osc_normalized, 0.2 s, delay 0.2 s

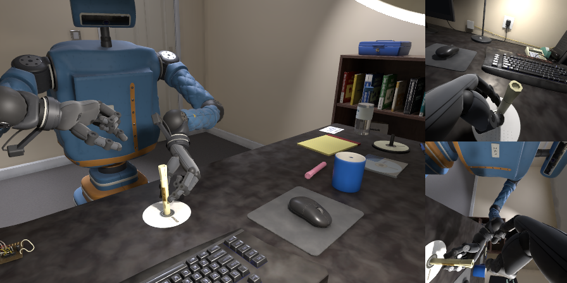R 624 -168 198, 45 69 -57, -72 66 22, 18, tips 17 22 123, 26 71 125, 6 44 75, -13 40 67. L 679 -80 46, 16 -69 -70, -91 -38 16, 4, tips 15 -31 123, 24 -57 124, 6 -44 68, -13 -42 60. Camera 1236 -378 407, -74 58 -33, 62 79 -1

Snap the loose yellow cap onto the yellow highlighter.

[0.000, 0.000, 0.000, 0.000, 0.000, 0.000, 0.62, 0.000, 0.000, 0.000, 0.000, 0.000, 0.000, 0.000, 0.000, 0.000, 0.000, 0.000, 0.000, 0.000, 0.000, 0.000, 0.000, 0.000, 0.000, 0.90, -0.006, 0.020, 0.001, 0.000, -0.021, 0.001, 0.000, 0.000, 0.000, 0.000, 0.000, 0.000]
